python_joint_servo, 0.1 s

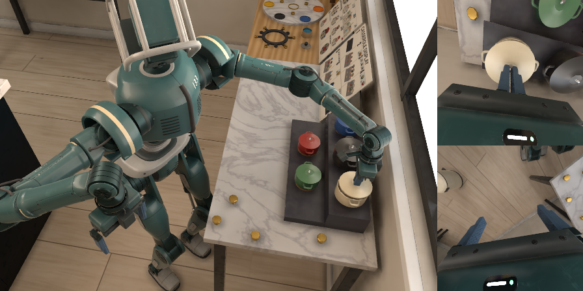R joints 44 93 -11 126 -67 115 -140, 275 -381 379, 0 0 -100, 0 100 0, 110. L joints 86 27 -88 44 87 -87 46, 628 281 187, 0 0 -100, -48 88 0, 5. Torso joints 457. Base. Camera 737 -598 1216, -41 52 -75, 78 63 1
right.servo_j([0.762, 1.617, -0.183, 2.198, -1.176, 2.008, -2.447])
right.gripper.move(0.110)
left.servo_j([1.493, 0.467, -1.530, 0.769, 1.515, -1.523, 0.803])
left.gripper.move(0.005)
torso.move(0.457)
base.move(0.000, 0.000, 0.000)

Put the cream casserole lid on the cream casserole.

right.servo_j([0.763, 1.624, -0.187, 2.199, -1.173, 2.002, -2.451])
left.servo_j([1.491, 0.472, -1.530, 0.779, 1.514, -1.523, 0.808])
left.gripper.move(0.000)
